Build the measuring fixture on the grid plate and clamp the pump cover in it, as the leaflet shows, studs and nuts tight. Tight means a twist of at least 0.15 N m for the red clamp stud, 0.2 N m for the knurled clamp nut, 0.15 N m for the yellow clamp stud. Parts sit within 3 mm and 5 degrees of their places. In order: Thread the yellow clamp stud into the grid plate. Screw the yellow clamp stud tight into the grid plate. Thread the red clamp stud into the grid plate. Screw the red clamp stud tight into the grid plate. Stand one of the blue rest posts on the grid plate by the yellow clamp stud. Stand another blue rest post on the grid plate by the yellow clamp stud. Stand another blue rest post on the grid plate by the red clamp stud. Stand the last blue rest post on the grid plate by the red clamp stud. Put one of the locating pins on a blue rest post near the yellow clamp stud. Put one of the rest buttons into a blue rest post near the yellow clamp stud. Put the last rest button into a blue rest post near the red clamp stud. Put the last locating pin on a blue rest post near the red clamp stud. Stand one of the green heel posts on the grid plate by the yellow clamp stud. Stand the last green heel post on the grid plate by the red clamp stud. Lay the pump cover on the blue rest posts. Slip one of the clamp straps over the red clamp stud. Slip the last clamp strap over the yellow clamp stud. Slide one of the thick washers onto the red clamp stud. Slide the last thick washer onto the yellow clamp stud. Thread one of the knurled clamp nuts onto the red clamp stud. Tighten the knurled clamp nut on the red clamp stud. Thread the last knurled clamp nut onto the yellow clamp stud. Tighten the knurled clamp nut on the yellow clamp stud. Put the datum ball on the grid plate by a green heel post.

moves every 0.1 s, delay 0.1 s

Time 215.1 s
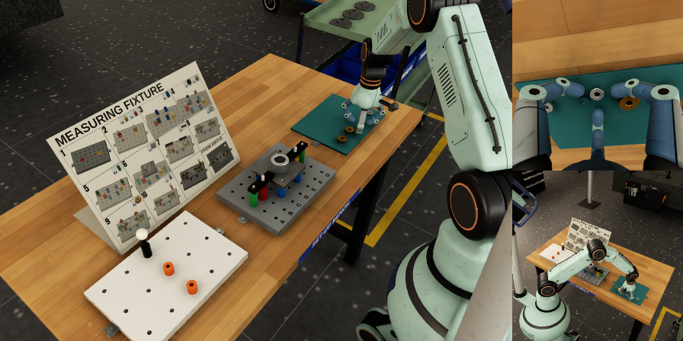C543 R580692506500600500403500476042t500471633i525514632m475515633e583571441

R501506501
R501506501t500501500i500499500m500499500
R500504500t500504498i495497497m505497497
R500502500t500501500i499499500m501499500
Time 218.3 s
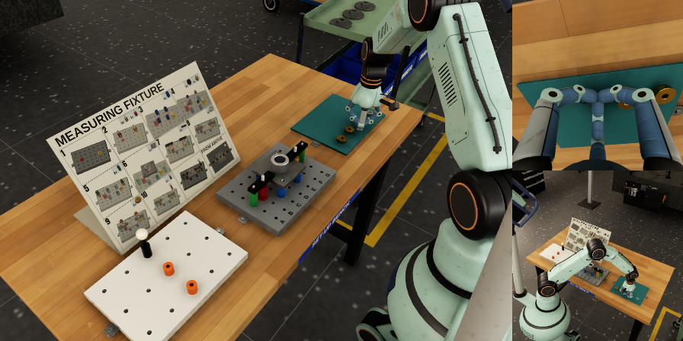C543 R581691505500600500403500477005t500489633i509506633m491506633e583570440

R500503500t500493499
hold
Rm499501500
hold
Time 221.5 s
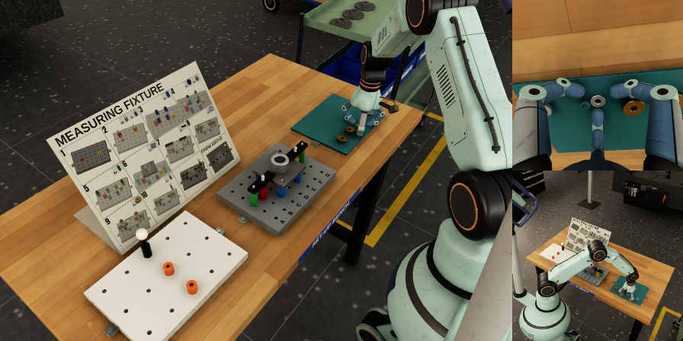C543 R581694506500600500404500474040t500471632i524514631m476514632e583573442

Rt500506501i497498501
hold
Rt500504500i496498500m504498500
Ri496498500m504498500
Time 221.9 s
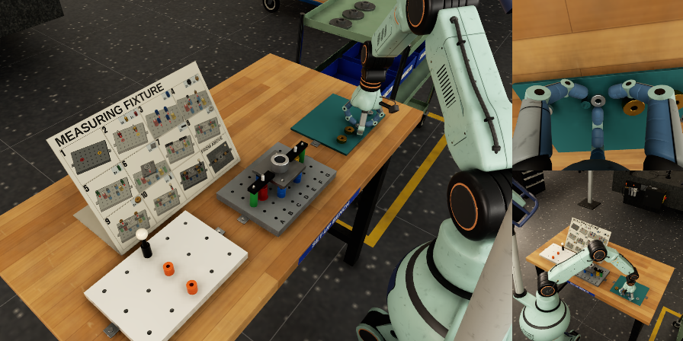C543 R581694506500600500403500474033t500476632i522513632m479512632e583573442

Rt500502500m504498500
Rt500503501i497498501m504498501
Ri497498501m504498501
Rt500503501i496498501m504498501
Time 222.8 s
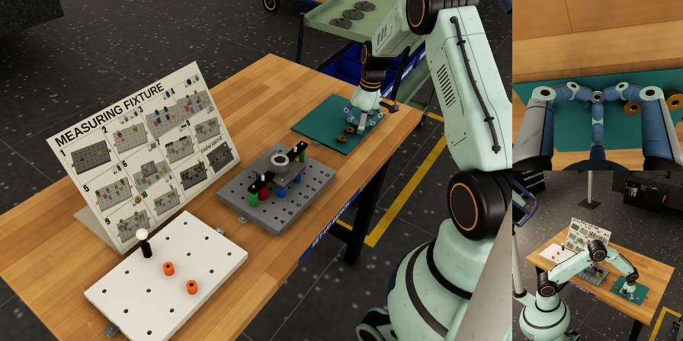C543 R581694506500600500403500474016t500483632i514508632m487507632e583573442

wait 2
R500495500i496498498m504498498
R499488498
R492477492m504498497
R484470483t500503498i495497497m505498497
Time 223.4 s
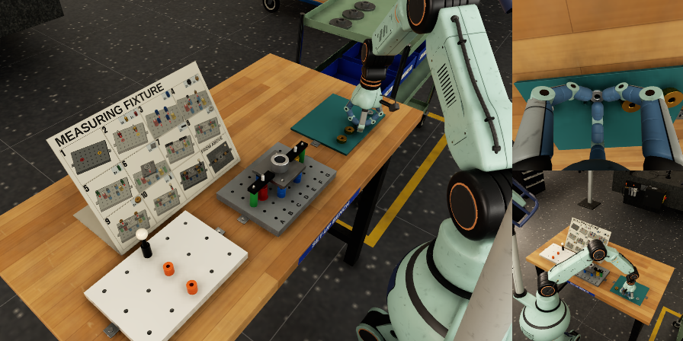C543 R580690506500600500403500474016t500483632i514508632m487507632e583569439

R474473473m506497496
R467479465t500504498i494496496
R463485462500499500500
R463488462
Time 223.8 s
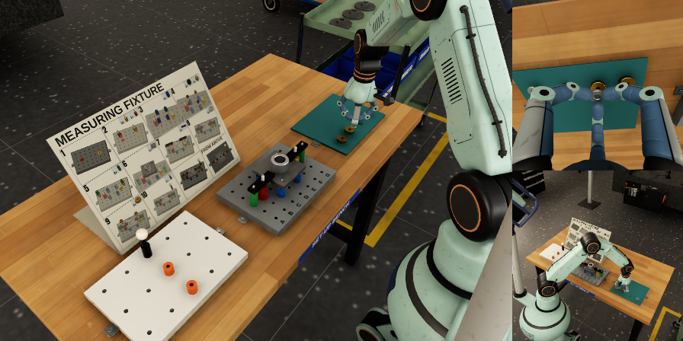C543 R568680493500600501403500474015t500483632i514508632m487507632e576558427

R463490462499499500500t500504497
R462490462499499500500
R463490463499499500500
R463490462499498500500
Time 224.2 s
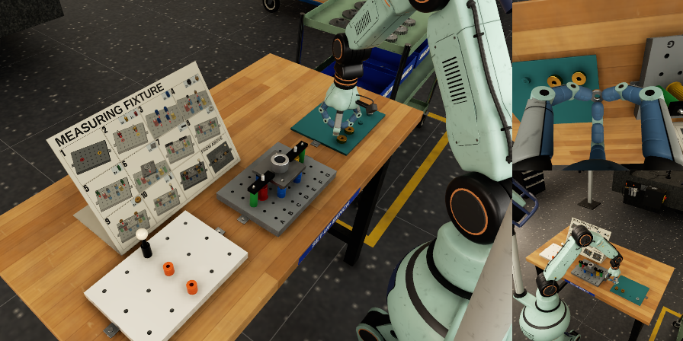C543 R552675477501600501404501472015t500483632i514508632m487507632e570551416

R464489462
R464489463499499501500
R463489463499499501500
R464489463499498500500
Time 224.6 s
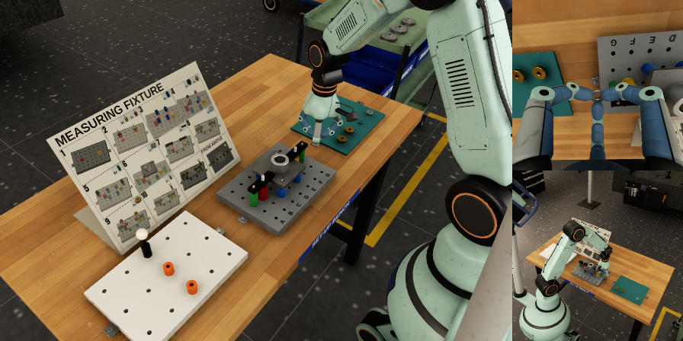C543 R536671461501600501404501470015t500483632i514508632m487507632e566546406

R463489462
R463490462499499501500
R463490462
R463491462
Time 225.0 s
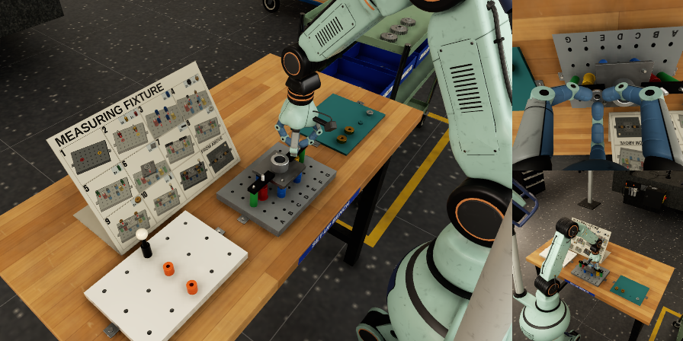C543 R521666447501600501405501469015t500483632i514508632m487507632e563544399

R463495463
R466502467499499500500
R476512477
R487519489
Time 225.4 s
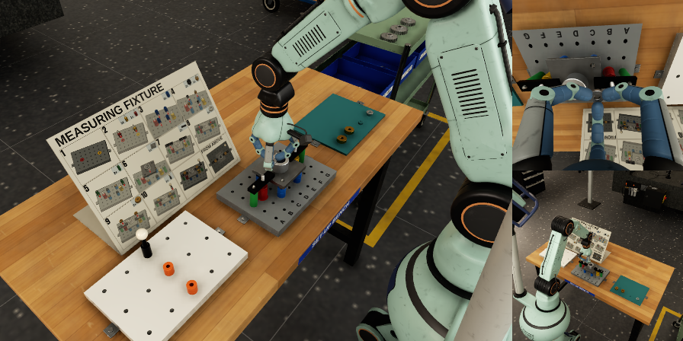C543 R504665430501600501405501468015t500483632i514508632m487507632e556545393

R496516496
R499508499
hold
R501501500
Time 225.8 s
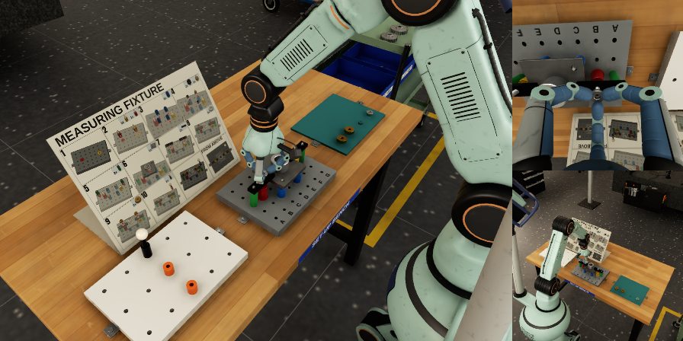C543 R502671428501600500405501468015t500483632i514508632m487507632e554547394

hold
hold
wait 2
R499500501
R499502501
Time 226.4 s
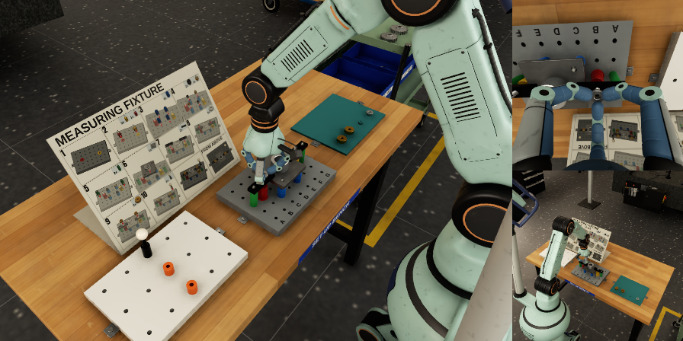C543 R502671428500600500405500468015t500483632i514508632m487507632e554547394

R500504500
R501505500
R500506500
R500506500
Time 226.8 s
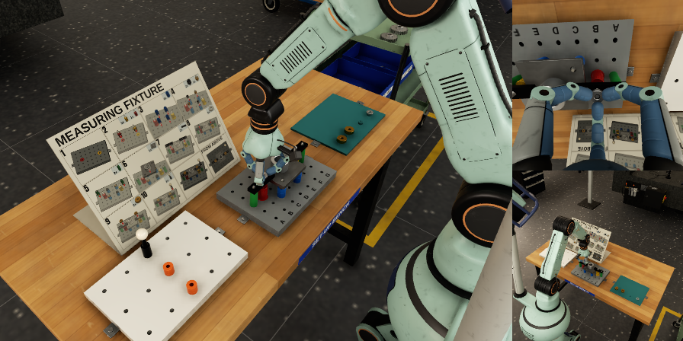C543 R502672428500600500405500468015t500483632i514508632m487507632e553548395

R500506500
R500505500
R500505500
R501504500
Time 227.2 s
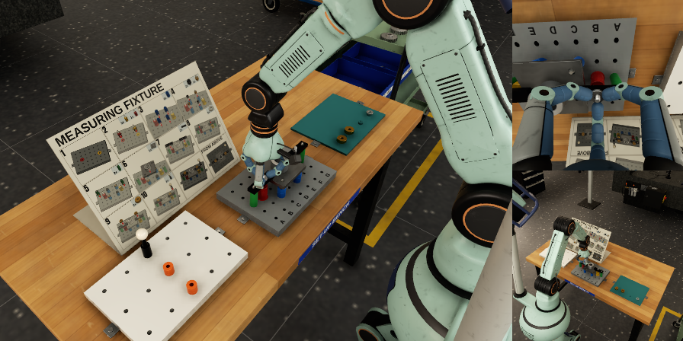C543 R502675428500600500405500468016t500483632i514508632m487507632e552548396

R500500500
hold
R500500500
hold
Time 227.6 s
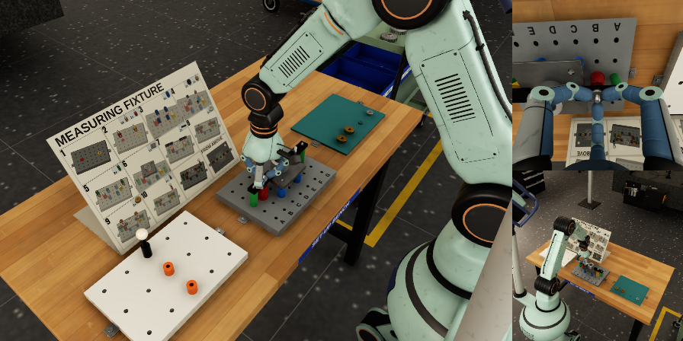C543 R502675428500600500405500468016t500483632i514508632m487507632e552548396

hold
hold
R500499500t500502499i496498498m504498498
Rt500501500i499500500m501500500
R500498500t500498500i502501500m498501500
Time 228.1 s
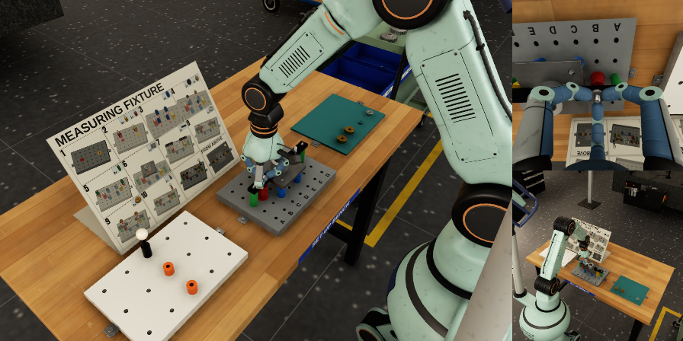C543 R502674428500600500405500468016t500483632i514508632m487507632e552548396

R500497500t500496500i504502500m496502500
R500492500t500492500i508504500m491505500
R501488500
R501488500t500496501
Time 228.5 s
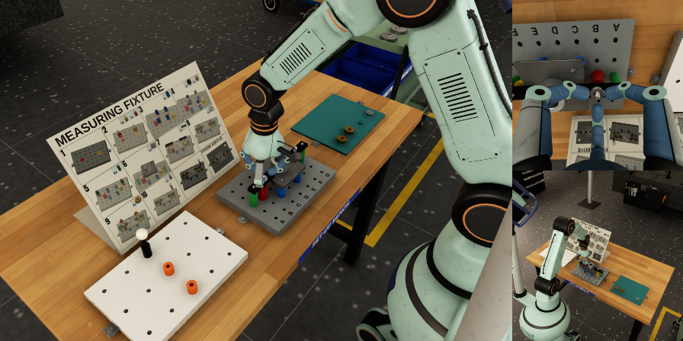C543 R502671428500600500405500468030t500476632i520511632m481511632e553547395

R500490500i502502501
hold
R500498500
hold
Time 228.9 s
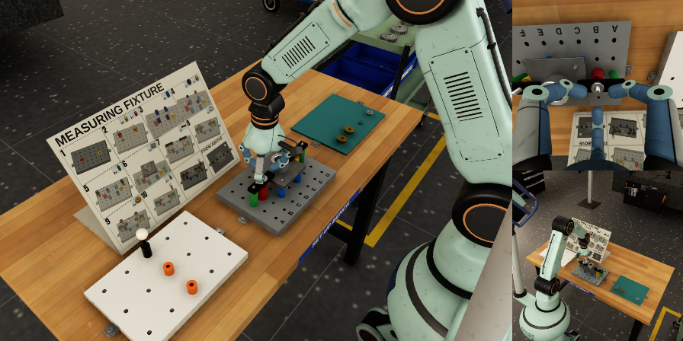C543 R502668428500600500405500468034t500475633i522513633m478512632e555546394

hold
Rt500499500i501500500m499500501
Rt500493506i506503506m494504506
Rt500477514i521512514m479512514
Rt500458515i533519515m467519515
Rt500455507i538522508m462522508
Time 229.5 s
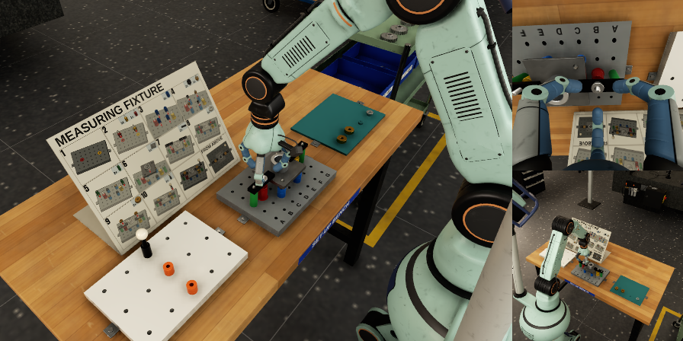C543 R502668428500600500405500468063t500460643i534520643m466520643e555546394

hold
Rt500483498i518511498m482511498
Ri509505498
Rm495503499
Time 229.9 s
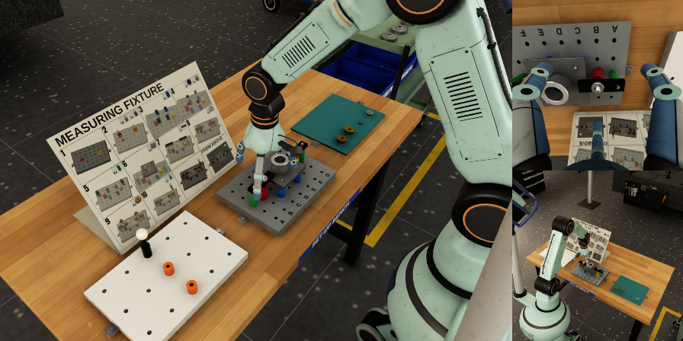C543 R502668428500600500405500468142t500420647i568540647m432540647e555546394

hold
R500499501t500505500i495497500m505497500
R501492502t500512500i490494500m510494500
R504486505i490494500m510494500
R515485516t500509499i491495499m509495499
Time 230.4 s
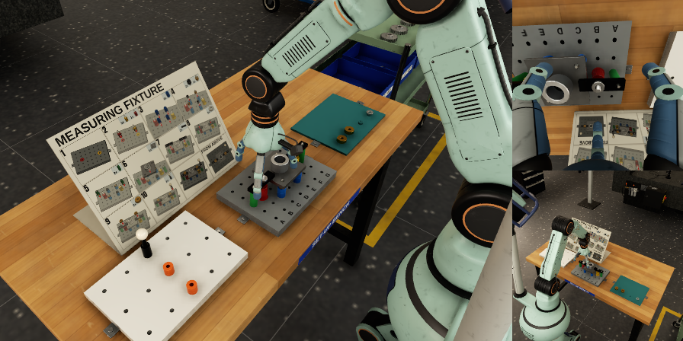C543 R502667429500600500405500468135t500424647i565538647m434538647e556545394

R527489528t500506499i491495499m509495499
R534495537t500505500i490495500m509494500
R536502540t500506500i489494500m510494500
R536505540t500507500i489494500m511494500
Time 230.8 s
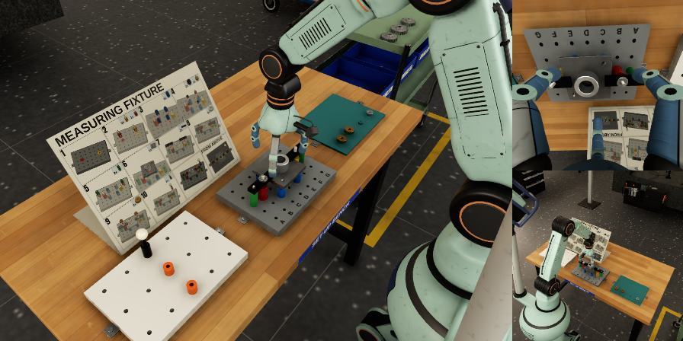C543 R515662442500600500405500468108t500435647i552530647m447530647e563543397

R536505539t500508500i490494500m510494500
R536505538t500508500i490494500m510494500
R537506538501499500500t500508500i490494500m510494500
R538506540t500509500i490494500m510494500
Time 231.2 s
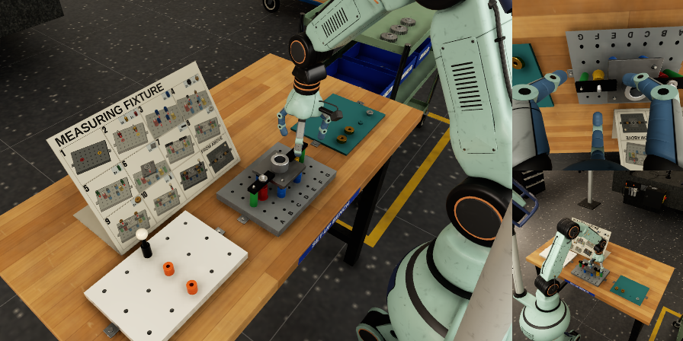C543 R529664456500600499405500468086t500443647i541524647m458524647e566544403

R538506540t500509500i490494500m510494500
R537506540501500499500t500511500i490494500m510494500
R537506540t500512500i490494500m511494500
R537507541t500512500i496497500m509495500
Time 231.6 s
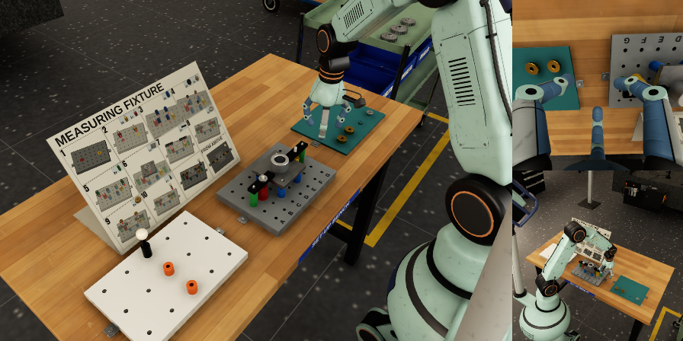C543 R545667473499600500406499467060t500455647i529517647m470517647e570548412

R537507540t500512500i496497500m505497500
R537507540501499499500t500513500i497498500m503498500
R535507540t500503499i494497498m505497498
R536507541t500510496i484491493m515491493
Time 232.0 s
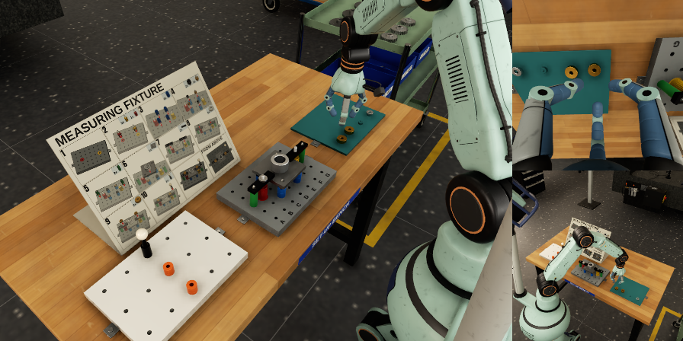C543 R564670493500600500406500466037t500472647i523513647m478512647e577556426

R536507541501500500500t500505498i495498498m505497498
R537507540t500512497i490494496m510494496
R536508539t500499502i508505504m492505504
R534513537
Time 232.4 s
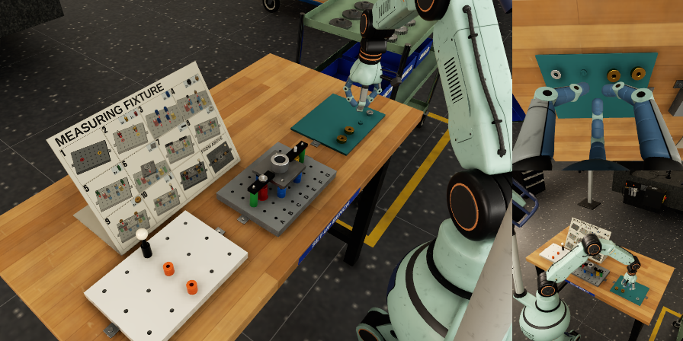C543 R580673510500600500406500466015t500481644i512507643m488506643e585567437

R531520534
R521525523
R510525511
R502518503
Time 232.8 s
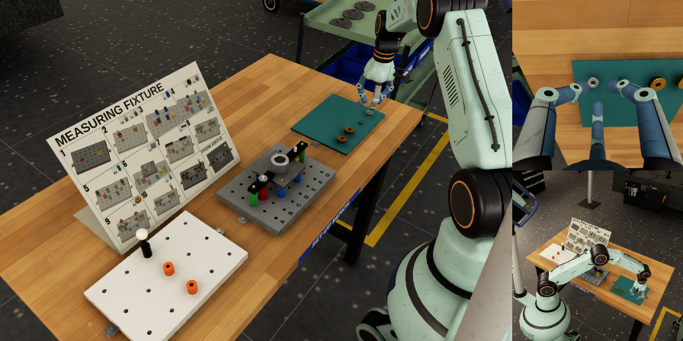C543 R592682522500600500406500466031t500476646i521512646m480512646e590579446

R499508500
R499503500
hold
hold
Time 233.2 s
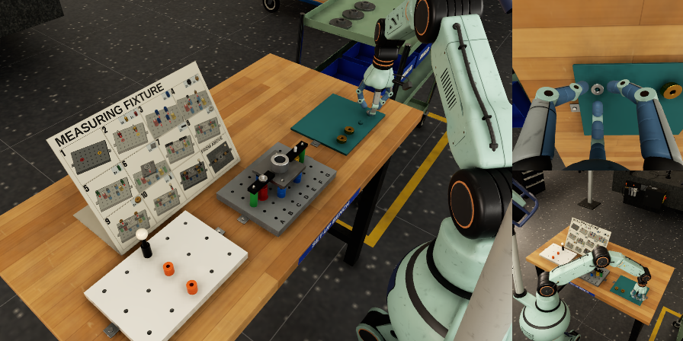C543 R592686523500600501406500466032t500476646i521512647m480512647e590580447

hold
R500504500
R500508500
R500509500
R500506500
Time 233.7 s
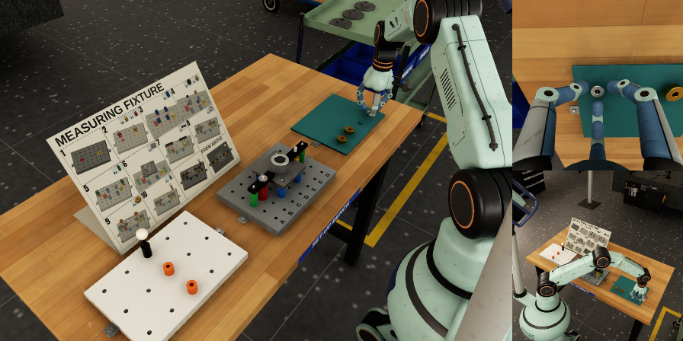C543 R592687523500600501406500466032t500476646i521512647m480512647e590581447

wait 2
R500500500
hold
Rt500504500i496497500m504498500
hold
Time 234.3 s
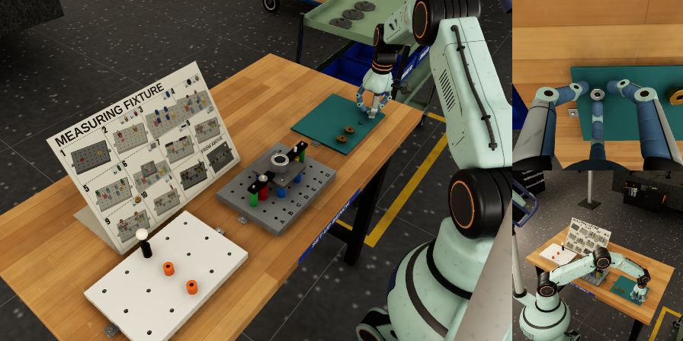C543 R592689523500600501406500466032t500476646i521512647m480512647e590581448

Rt500504500i496497500m504497500
Rt500504500i496498500m504497500
Rt500504500i496498500m504497500
Rt500504500i495498500m501500500
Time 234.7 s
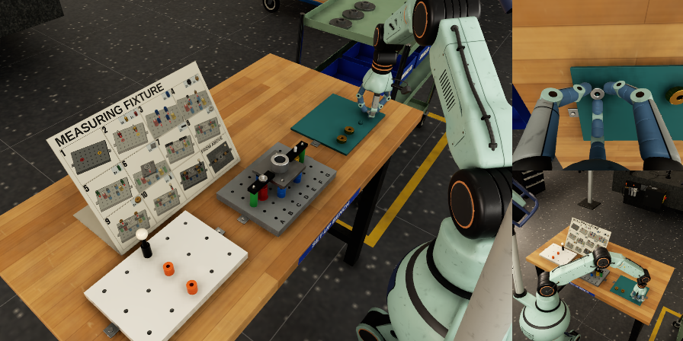C543 R592689523500600501406500466020t500482646i516509647m484509647e590581448

Rt500499500i495498500
Rt500502499i497499499m505497498
Rt500505498i494496496m509494496
Ri495497497
Rt500506498i494496497m509494496
